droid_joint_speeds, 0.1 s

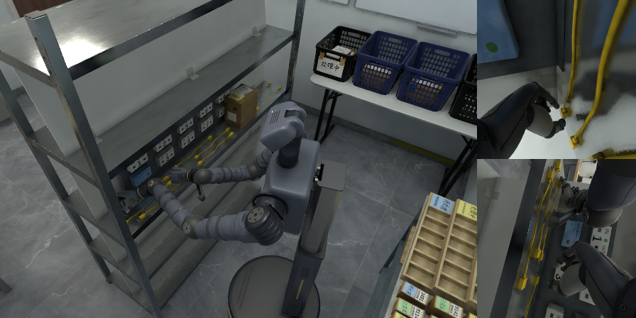R joints 26 9 -45 108 -29 -87 -11, 568 -115 80, 42 -70 -58, 86 52 0, 12, tips 15 27 124, 15 66 125, 6 43 75, -10 40 66, -21 39 59. L joints 53 -3 -48 44 -25 -63 10, 754 134 21, 28 77 -57, -94 35 1, 13, tips 15 -27 124, 15 -66 125, 6 -43 75, -10 -40 66, -21 -39 60. Torso joints 755. Base. Camera -26 844 1266, 21 -68 -70, -95 -30 1

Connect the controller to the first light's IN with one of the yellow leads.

[0.01, -0.01, 0.00, 0.00, 0.00, -0.01, 0.00, 0.87, 0.000, 0.000, 0.000, 0.000, 0.000, 0.000, 0.000, 0.000, 0.000, 0.000, 0.000, 0.000, 0.000, 0.000, 0.000, 0.02, 0.00, -0.11, -0.12, 0.04, 0.07, 0.12, 0.87, 0.000, 0.000, 0.000, 0.000, 0.000, 0.000, 0.000, 0.000, 0.000, 0.000, 0.000, 0.000, 0.000, 0.000, 0.000, -0.002, 0.000, 0.000, 0.00]
